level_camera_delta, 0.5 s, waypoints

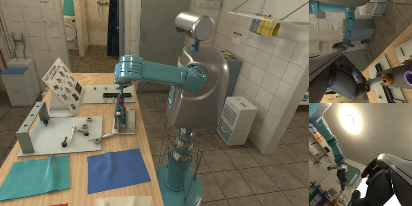R -21 536 1282, -51 37 -77, -21 -93 -31, 22, tips 17 21 106, 17 72 108, 6 44 74. L -166 539 1113, -51 67 54, -73 1 -69, 1, tips 16 -34 124, 16 -55 125, 7 -45 62. Base. Camera 740, 4 49 87, 100 -8 0

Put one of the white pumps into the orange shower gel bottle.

R500500500500500500501t500500500i500500500m500500500 L498506500500500500499t502485495i502514495m500500500 B500500500
